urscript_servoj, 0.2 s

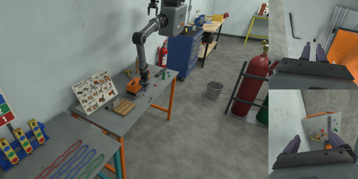R joints -14 141 48 129 -68 51 78, 340 -218 643, 0 0 -100, -100 0 0, 94. L joints -18 87 -73 105 1 -18 -1, 25 496 69, -1 -1 -100, 100 0 -1, 23. Torso joints 698. Base. Camera -689 1750 1079, 46 -68 -57, -84 -55 -1
servoj([-0.2384, 2.4611, 0.8397, 2.2470, -1.1794, 0.8844, 1.3679]) # right
rq_move(0) # right
servoj([-0.3120, 1.5129, -1.2824, 1.8406, 0.0120, -0.3196, -0.0193]) # left
rq_move(191) # left
set_torso([0.698])
set_base([0.000, 0.000, 0.0000])

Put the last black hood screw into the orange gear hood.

servoj([-0.2394, 2.4610, 0.8396, 2.2475, -1.1787, 0.8833, 1.3686]) # right
servoj([-0.3098, 1.5067, -1.2804, 1.8349, 0.0077, -0.3210, -0.0195]) # left
set_base([0.000, 0.000, 0.0001])
